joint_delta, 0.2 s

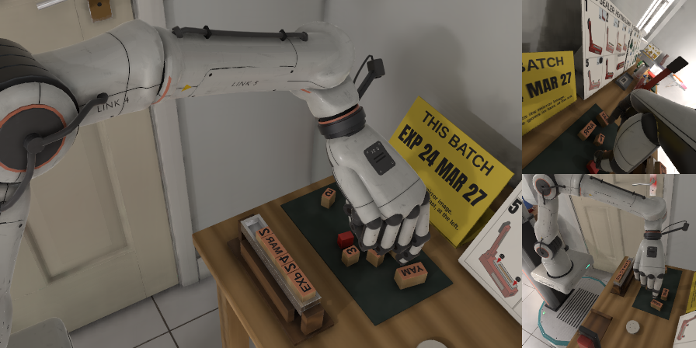R joints -14 21 92 -64 84 80, 655 6 823, 0 0 -100, 24 -97 0, 43, tips 22 23 177, 21 112 178, 9 62 104, -15 57 93, -30 56 84. Torso joints 306. Base. Camera 228 -416 1528, 33 63 -71, 88 -47 0

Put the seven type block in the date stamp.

R499500500500500500496t499500500i500498500m500500501r500500501l501500501 B500500500
